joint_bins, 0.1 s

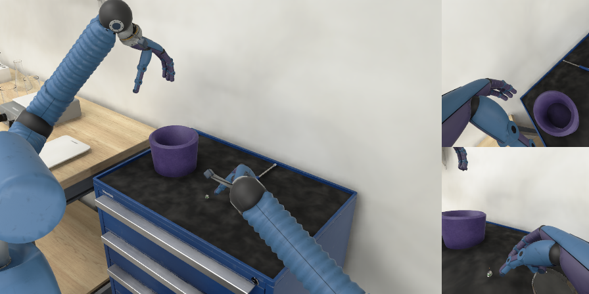R joints 84 47 -64 127 -130 54 -93, 664 5 51, 11 70 -71, 96 12 27, 9, tips 17 22 145, 15 56 142, 6 36 80, -9 32 70. L joints 103 44 -43 104 70 -116 45, 684 289 293, 0 0 -100, -100 0 0, 116, tips 15 27 139, 23 -111 142, 6 -111 142, -11 -111 137. Torso joints 229. Camera -130 -636 756, 68 55 -49, 63 -77 0

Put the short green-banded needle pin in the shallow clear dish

128 128 128 128 128 128 128 18 127 131 128 128 128 128 128 128 128 128 128 128 128 128 128 128 128 128 128 255 128 128 128 128 128 128 128 128 128 128 128 128 128
